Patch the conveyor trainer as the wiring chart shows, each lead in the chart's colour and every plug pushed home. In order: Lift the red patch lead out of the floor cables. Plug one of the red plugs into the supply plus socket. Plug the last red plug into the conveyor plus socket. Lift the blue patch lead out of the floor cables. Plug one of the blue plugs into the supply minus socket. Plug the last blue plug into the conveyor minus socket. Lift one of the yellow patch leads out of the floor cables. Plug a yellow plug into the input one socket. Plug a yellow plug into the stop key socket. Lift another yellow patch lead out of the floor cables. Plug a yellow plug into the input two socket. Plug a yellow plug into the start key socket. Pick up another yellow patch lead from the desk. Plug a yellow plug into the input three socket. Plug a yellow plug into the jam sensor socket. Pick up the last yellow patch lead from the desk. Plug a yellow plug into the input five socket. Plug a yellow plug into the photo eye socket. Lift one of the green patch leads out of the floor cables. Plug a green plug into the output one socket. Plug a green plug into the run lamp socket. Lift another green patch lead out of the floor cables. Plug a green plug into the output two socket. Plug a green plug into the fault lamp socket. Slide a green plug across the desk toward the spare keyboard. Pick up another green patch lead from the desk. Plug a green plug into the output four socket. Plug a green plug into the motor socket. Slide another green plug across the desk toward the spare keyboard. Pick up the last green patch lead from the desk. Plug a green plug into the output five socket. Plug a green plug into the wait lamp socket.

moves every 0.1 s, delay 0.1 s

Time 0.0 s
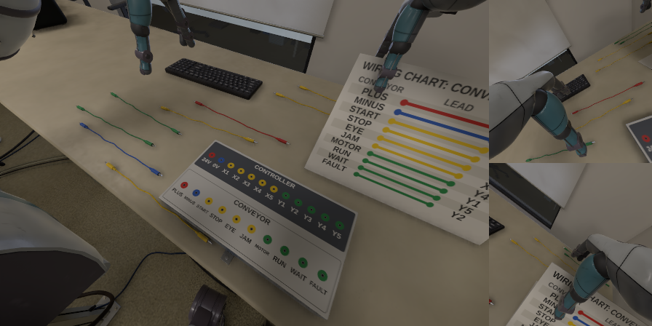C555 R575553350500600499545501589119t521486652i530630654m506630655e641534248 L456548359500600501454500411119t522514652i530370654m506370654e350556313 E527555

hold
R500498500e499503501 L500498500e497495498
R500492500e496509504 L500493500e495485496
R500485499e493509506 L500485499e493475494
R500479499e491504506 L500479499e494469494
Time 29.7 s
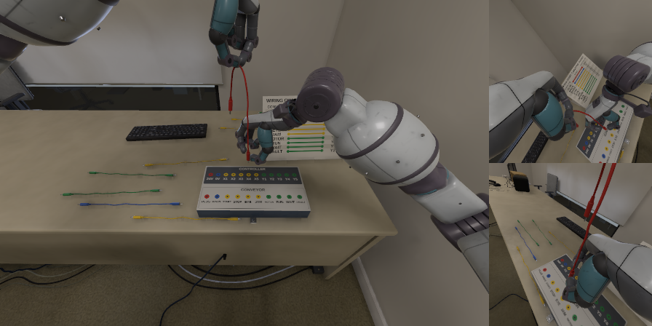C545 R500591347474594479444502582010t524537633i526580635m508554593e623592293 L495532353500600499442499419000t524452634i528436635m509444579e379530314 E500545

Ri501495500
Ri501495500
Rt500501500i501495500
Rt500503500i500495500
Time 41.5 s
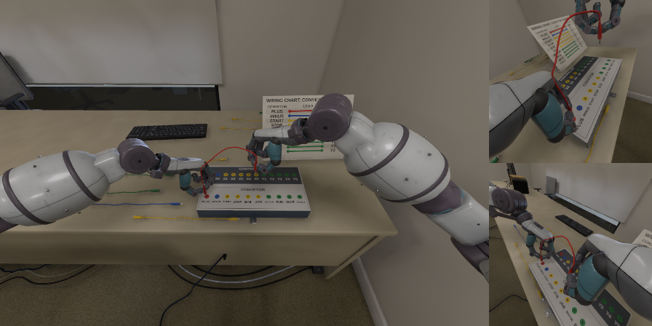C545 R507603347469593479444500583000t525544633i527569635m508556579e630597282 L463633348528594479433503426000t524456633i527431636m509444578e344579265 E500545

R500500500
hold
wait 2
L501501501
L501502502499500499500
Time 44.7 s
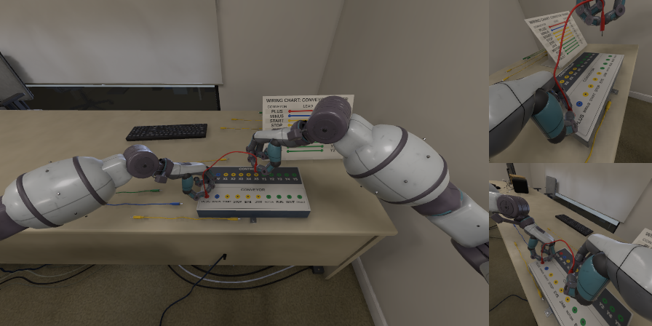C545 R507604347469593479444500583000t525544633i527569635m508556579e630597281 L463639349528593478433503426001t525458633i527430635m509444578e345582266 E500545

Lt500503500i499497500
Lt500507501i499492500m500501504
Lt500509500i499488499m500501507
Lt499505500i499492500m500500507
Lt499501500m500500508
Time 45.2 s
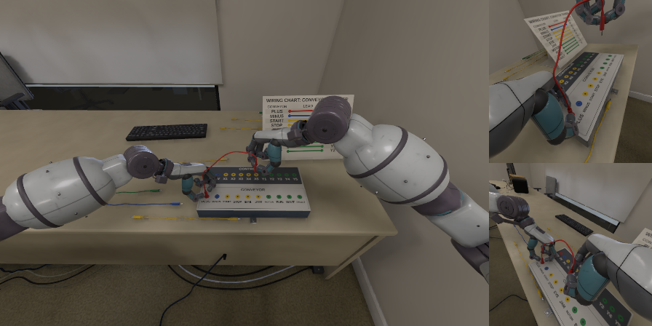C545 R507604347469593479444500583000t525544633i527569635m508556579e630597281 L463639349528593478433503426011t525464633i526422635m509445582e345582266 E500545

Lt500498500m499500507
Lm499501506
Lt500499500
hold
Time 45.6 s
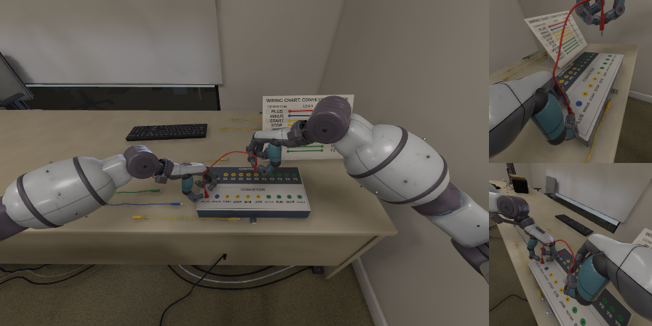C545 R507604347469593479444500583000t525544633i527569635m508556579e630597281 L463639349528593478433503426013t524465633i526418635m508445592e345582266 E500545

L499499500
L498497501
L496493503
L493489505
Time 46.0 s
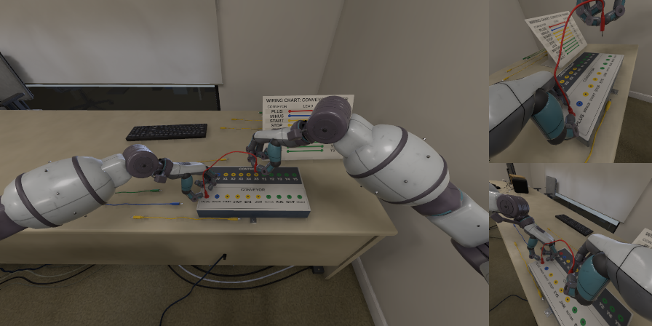C545 R507604347469593479444500583000t525544633i527569635m508556579e630597281 L463639349528593478433503426012t524465633i526418635m508446593e345582266 E500545

L489485508
L486481510
L484474512
L484468512
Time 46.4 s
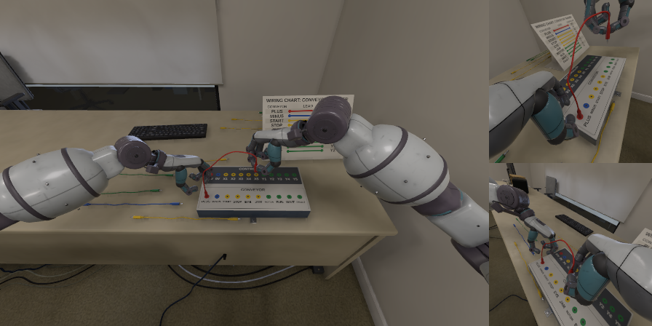C545 R507604347469593479444500583000t525544633i527569635m508556579e630597281 L458632352528593478433503426012t524465633i526418635m508446593e344579265 E500545

R499499502 L486460510
R497498505 L488453509e495481503
R491495513500499500500 L487452509e495480503
R486493521 L484457510499499500500e496483503
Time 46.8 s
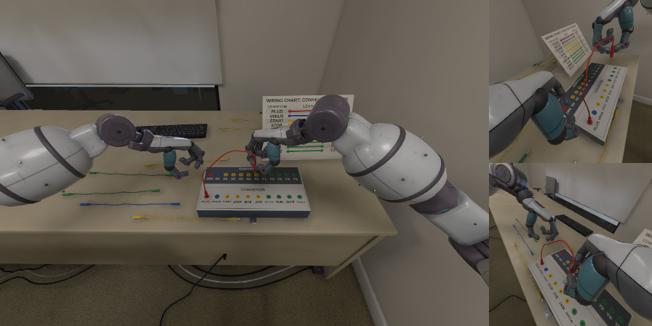C545 R506603348469593479444500583000t525544633i527569635m508556579e629597282 L452614357528593478433503426012t524465633i526418635m508446593e342573266 E500545

R479490531501498500500 L476470514499498500500e496487500
R473488538 L467481519499497500500
R467486540502498500500 L458491523498496500500
R464487538502497500500 L454499524498496500500
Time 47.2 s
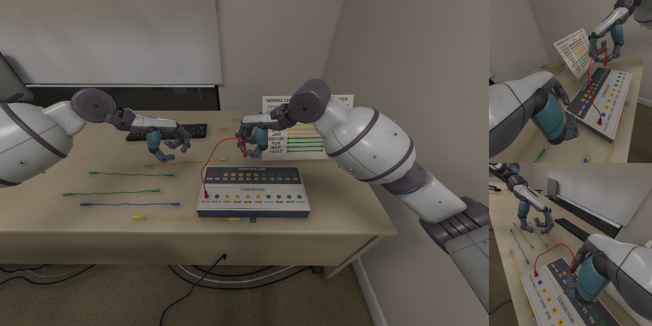C545 R497599362469593479442500581000t525544633i527569635m508556579e619596293 L441603363529593478436502423012t524465633i526418635m508446593e340567266 E500545

R460488533502497500500 L454503524499496500500
R457490527502497500500 L457503523499496500500
R454492519503497500500 L465502518499497500500
R453494512503497500500 L474501513499498500500e499496500
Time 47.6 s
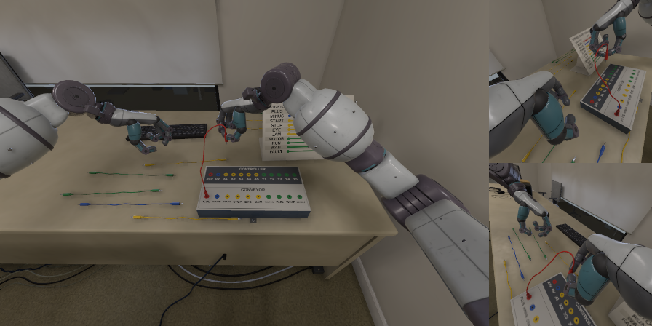C545 R478593375470593479437498578000t525544633i527569635m508556579e597593310 L422603374531592478440500420012t524465633i526418635m508446593e339567265 E500545

R457503504502497500500 L486501507500498501500
R466512500502498501500 L494500504
R479529498502499501500e489513497
R489541499
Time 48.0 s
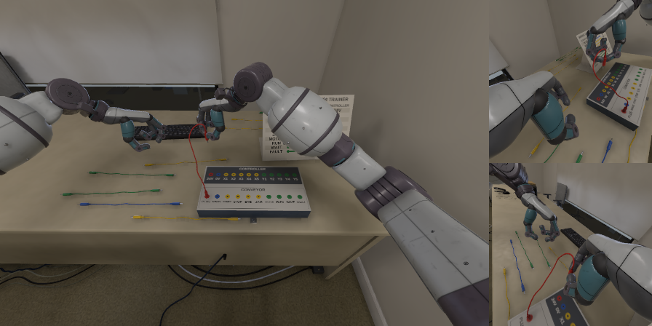C545 R463598377471594480434496575000t525544633i527569635m508556579e587594313 L418604376531593478442500419012t524465633i526418635m508446593e339565265 E500545

R497550500
R499554500500500500500
R500552500
R500549499
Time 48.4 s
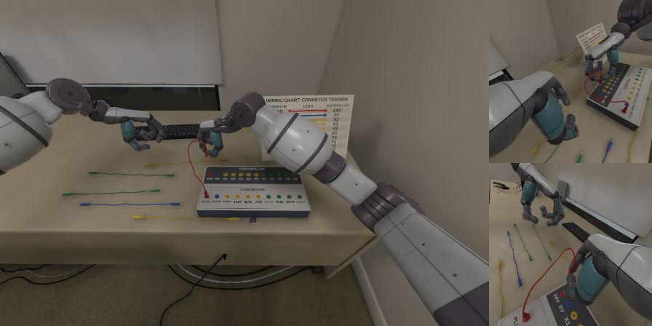C545 R462617377471594480434496575000t525544633i527569635m508556579e586602309 L418604376530593478442500419012t524465633i526418635m508446593e339565265 E500545

R501541499
R501531500e502511491
R500520500e502505495
R500513500
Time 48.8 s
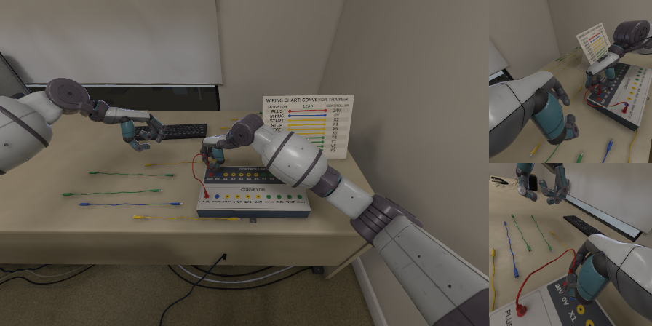C545 R462632377471594480434496575000t525544633i527569635m508556579e587609304 L418604376530593478442500419012t524465633i526418635m508446593e339565265 E500545

hold
hold
hold
hold
R500500500
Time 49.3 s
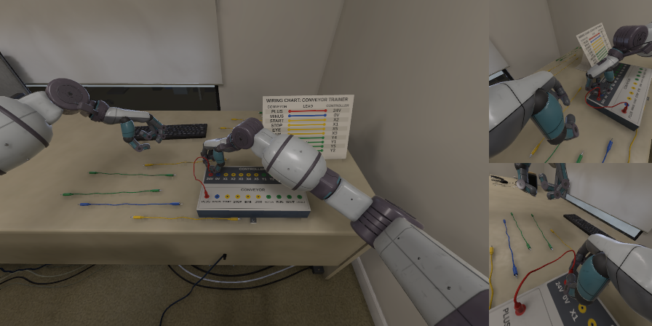C545 R462635377471594480435496576000t525544633i527569635m508556579e587610303 L418604376530593478442500419012t524465633i526418635m508446593e339565265 E500545

hold
Rt501518490i504482489
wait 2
R501501500
R501502499
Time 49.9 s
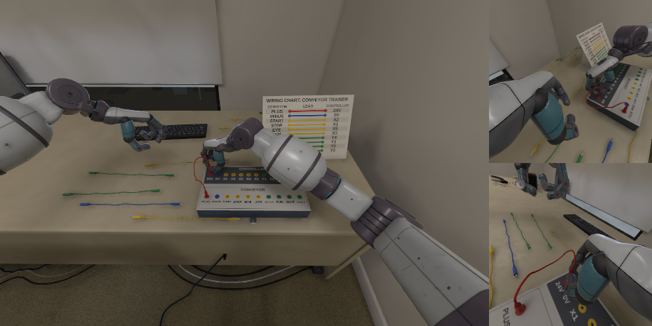C545 R462635377471594480435496575000t524544633i527569635m508556579e587610303 L418604376530593478442500419012t524465633i526418635m508446593e339565265 E500545

R501503499499500501500
R500503499
R500504500
R500506500
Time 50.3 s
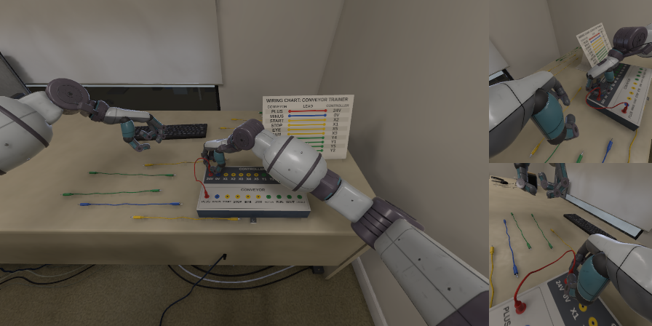C545 R462636376470593479435496576000t524544633i527569635m508556579e587610302 L418604376530593478442500419012t524465633i526418635m508446593e339565265 E500545

R500507500
R500506500
R500506500
R500507500
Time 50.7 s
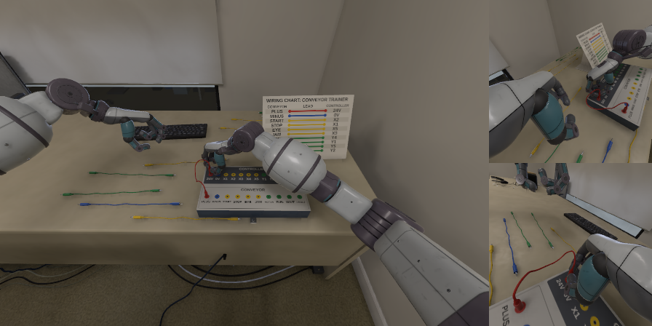C545 R462638376470593479435496576000t524544633i527569635m508556579e587611302 L418604376530593478442500419012t524465633i526418635m508446593e339565265 E500545

R500509500
R500510500
R500509500
R500511500
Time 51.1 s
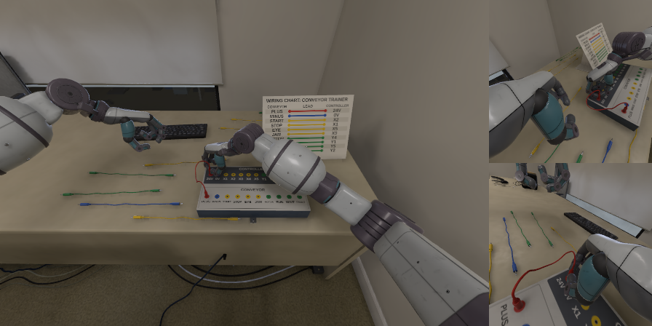C545 R462640376470593480435495575000t524544633i527569635m508556579e587612301 L418604376530593478442500419012t524465633i526418635m508446593e339565265 E500545

R500513500
R500514500
R500513500
R500501501
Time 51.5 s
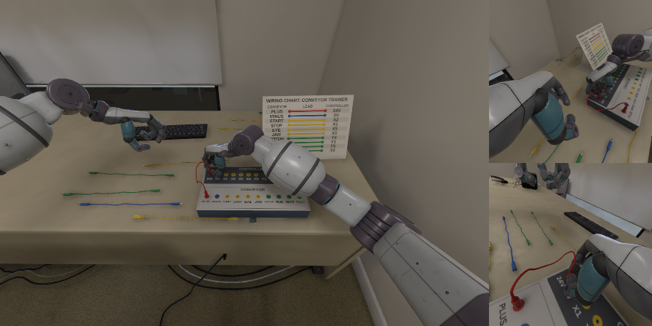C545 R462641377470593480435495575000t524544633i527569635m508556579e587613301 L418604376530593478442500419012t524465633i526418635m508446593e339565265 E500545

hold
hold
hold
L500500500
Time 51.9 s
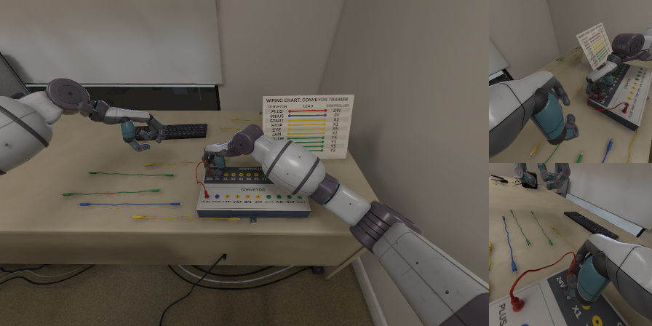C545 R462641376470593479435496575000t524544633i527568635m508556579e587612301 L418604376530593478442500419012t524465633i526418635m508446593e339565265 E500545

hold
R500502500t502512494i502489494 L499502499t500503500i500497500
Rt500502499i500498499 L497506496501500501500t500504500i500496500
Rt500499500i500501500 L493511491502501503500t500504500
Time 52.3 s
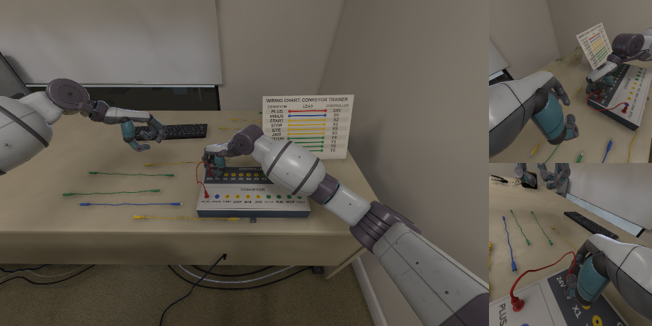C545 R462641376470593479435496575000t524544633i527568635m508556579e586612301 L418604376530593478442500419013t524465633i526418635m508446593e339565265 E500545

L488520484504502505500
R501501500t500499500i500501500 L484528478505502507500
R502498500t500499500i500501500 L481535472506502509500
R503495502t500495500i499504500 L478537469507503509500
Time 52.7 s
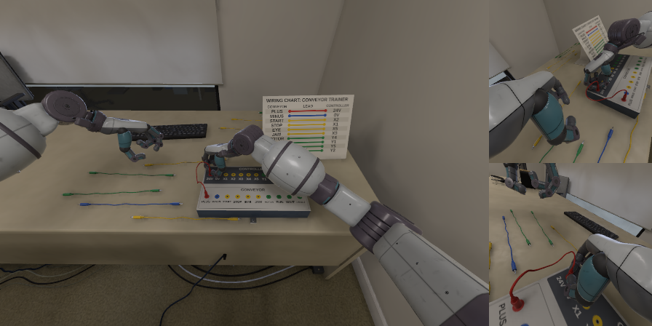C545 R462641376470593479435496576001t524542633i527570635m508556579e587612301 L412614368522596483440500420018t524469633i526414635m508446593e334564254 E500545

R506491504t500493500i498510499m500499506 L477539467508503510500
R509486506t500493501i498511500m500500507 L478539468508503510500
R513482509t500496500i499507500m500500507 L480540470507503509500
R516477511t501500500i500502500m500500507 L482540474506503508500
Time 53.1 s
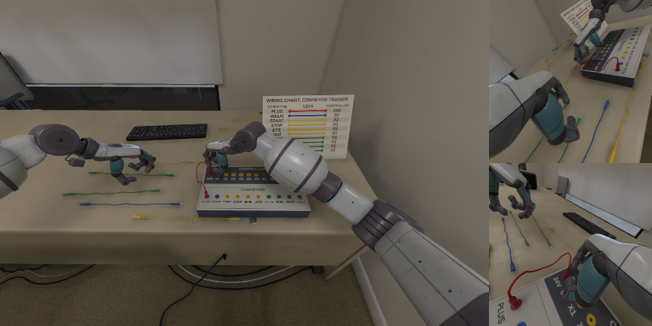C545 R465636378470593480435496576013t524535633i526581635m508556585e589610302 L402630356508599494437500423018t524469633i526414635m508446593e329558240 E500545

R517470512t500501500m500499506 L486540480504502506500
R515462511m500499505 L491536486503501504500
R512455509 L495529493
R512451506e508475513 L498519498
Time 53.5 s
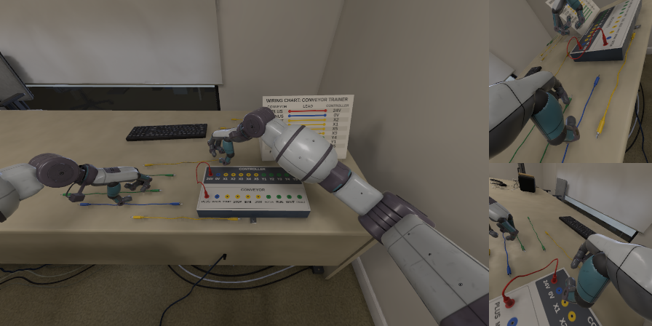C545 R471625382470593480435496576012t524535633i526581635m508555592e591605304 L397644349501600499435500424018t524469633i526414635m508446593e328557235 E500545

R516454502 L500510499
R524462499500501499500 L500504500
R535474495
R544484492500502498500
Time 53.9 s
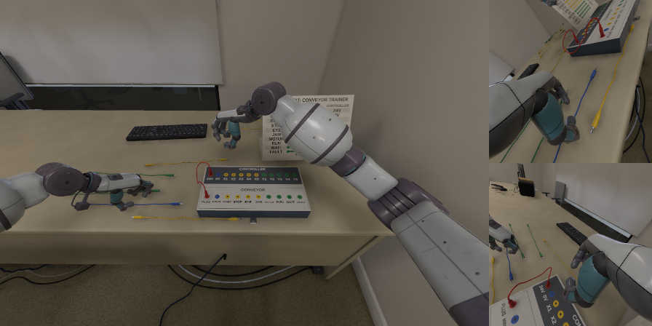C545 R480605383471594480435496576012t524535633i526581635m508554593e599595307 L396650349501600500435500424018t524469633i526414635m508446593e328559235 E500545

R551493490500502498500
R554496489500502498500
R555498488500502497500
R554497489500502497500e541490475
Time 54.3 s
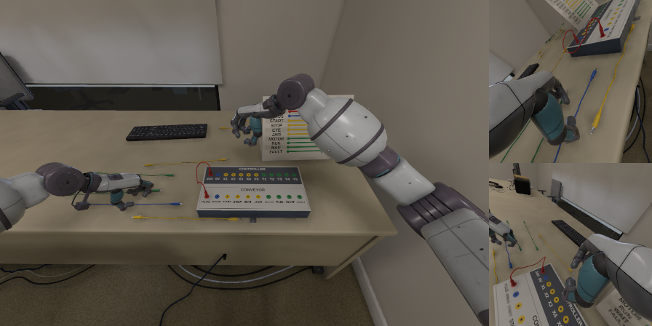C545 R498603380472594482437497578012t524535633i526581635m508554593e611594300 L396650349501600500435500424018t524469633i526414635m508446593e328559235 E500545

R554498489500502498500e540488473
R555497489499502498500
R555497488500502498500
R555498488500502498500
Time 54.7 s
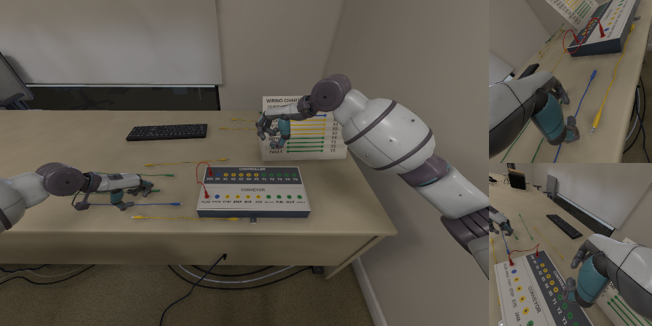C545 R524601374475595484440498580012t524535633i526581635m508554593e632589285 L396650349501600500435500424018t524469633i526414635m508446593e328559235 E500545

R555498489500502497500
R552497489499502497500
R546497490499502498500
R538498492500502498500
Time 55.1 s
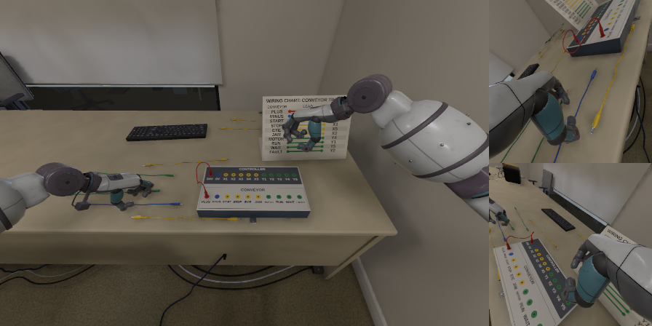C545 R543600370477596485443499582012t524535633i526581635m508554593e642585275 L396650349501600500435500424018t524469633i526414635m508446593e328559236 E500545

R526499495
R515499497
R506500499
hold
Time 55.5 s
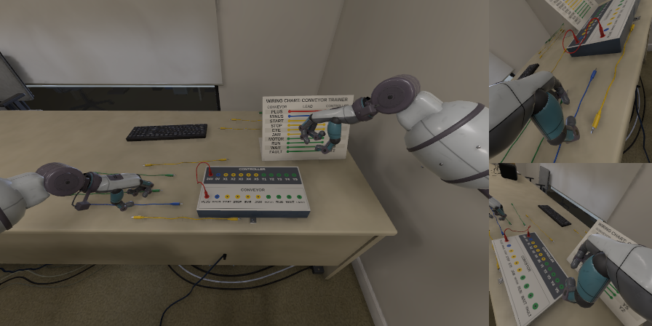C545 R555600368478597486444500583012t524535633i526581635m508554593e648582268 L396650349500600500435500424018t524469633i526414635m508446593e328559236 E500545

hold
hold
hold
L500501499
L500503499
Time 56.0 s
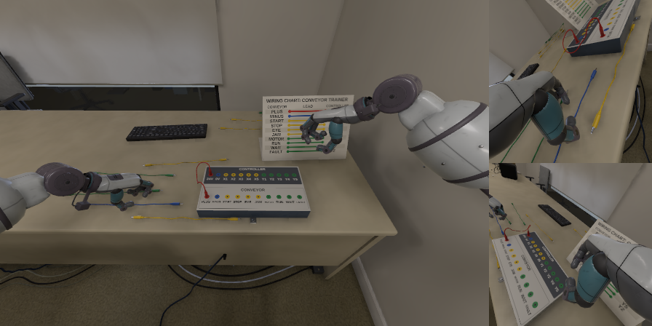C545 R556600368479597485444500583012t524535633i526581635m508554593e648582268 L396650349500600500435500424018t524469633i526414635m508446593e328559236 E500545

L500505500500501501500
L500506500
L500506500
L500506499
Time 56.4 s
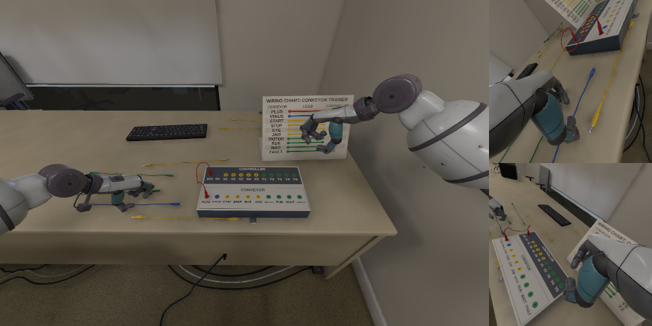C545 R556600367479597485444500583012t524535633i526581635m508554593e648582268 L396652348499600500434500425018t524469633i526414635m508446593e328560236 E500545

L500505499
L500506499
L500506500e500499502
L500506500
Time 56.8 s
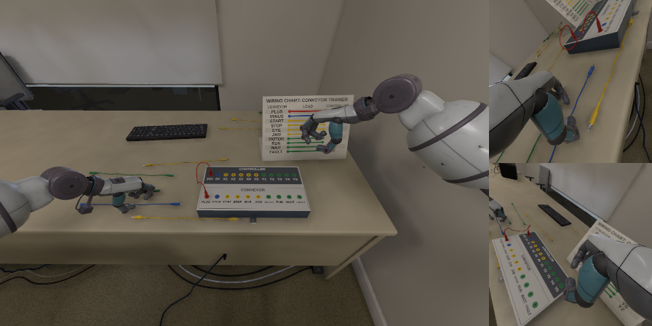C545 R556600368479597485444500583012t524535633i526581635m508554593e648582268 L396654348500600500434500425018t524469633i526414635m508446593e329561236 E500545

L500504500
L500505499
L500505500
L500505500
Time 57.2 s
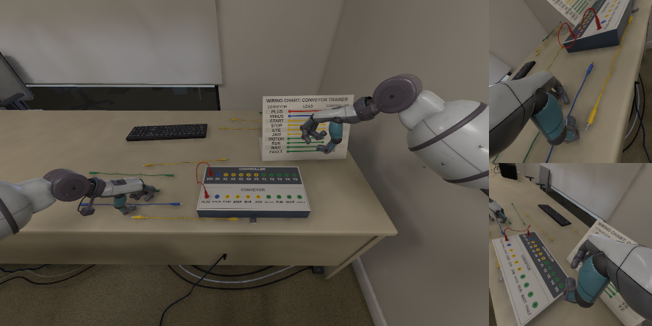C545 R556599367479597485444500583012t524535633i526581635m508554593e648582268 L396656348500600500434500425018t524469633i526414635m508446593e329561237 E500545

L500505500
L500505500
L500500500i499500501
L499499499i499499501
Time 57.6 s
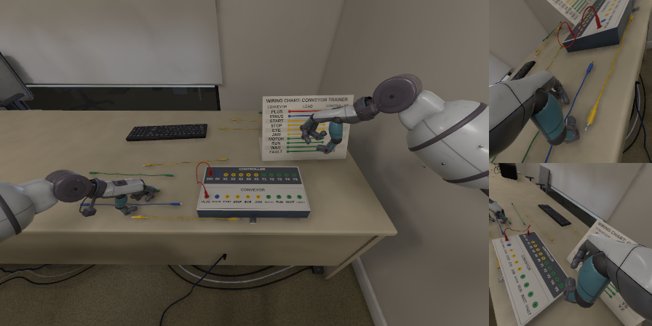C545 R556599368479597485444500583012t524535633i526581635m508554593e648582268 L396657349500600500434500425018t524469633i526416634m508446593e329562237 E500545

Li499499501
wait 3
Lt500498500i500502500
Lt500495500i501505500
hold
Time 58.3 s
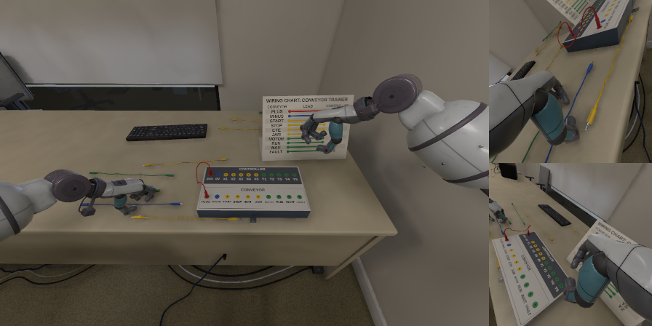C545 R556599367479597485444500583012t524535633i526581635m508554593e648582268 L396657348500600500434500425015t524467633i526417635m508446593e329561237 E500545

Li501505500
Li500505500
Lt500499500i500505500
Lt500498500i500505500
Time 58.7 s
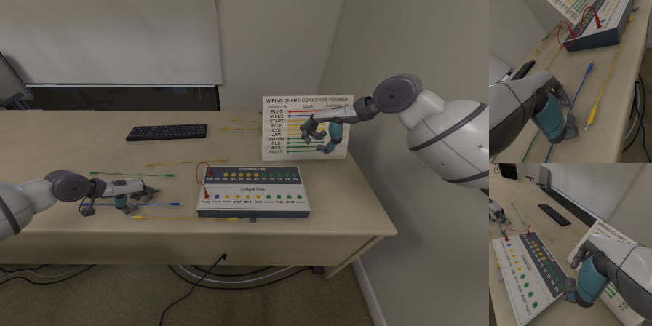C545 R556599367479597485444500583012t524535633i526581635m508554593e648582268 L396657348500600500434500425009t524464633i526422635m508446593e329561237 E500545

Lt500497500i501505500
Lt500497500i501505500
Lt500496500i501505500
Lt500496500i500505500
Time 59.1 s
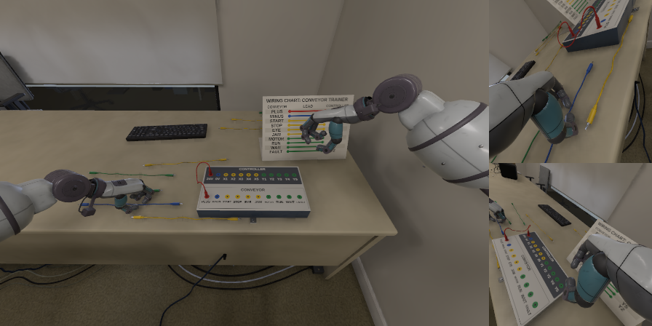C545 R556599367479597485444500583012t524535633i526581635m508554593e648582268 L396657348500600500434500425002t524460633i527429635m508446593e329561237 E500545

Lt500496500i500505500
Lt500496500i500505500
Lt500495500i501505500
L500501500t500495500i501505499
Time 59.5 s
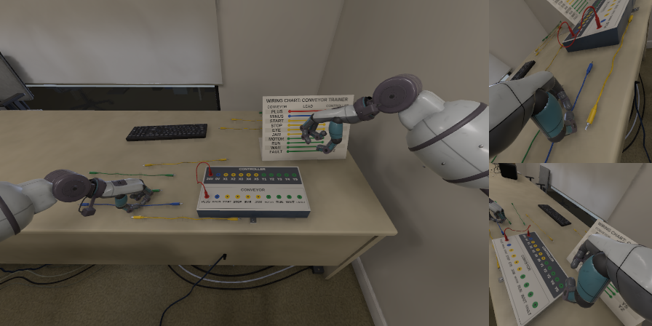C545 R556599367479597485444500583012t524535633i526581635m508554593e648582268 L396657348500600500434500425000t524455634i528435636m508446593e329561237 E500545

Lt500495500
Lt500495499
Lt500499499
L500502500t501497498i501504498m500500498
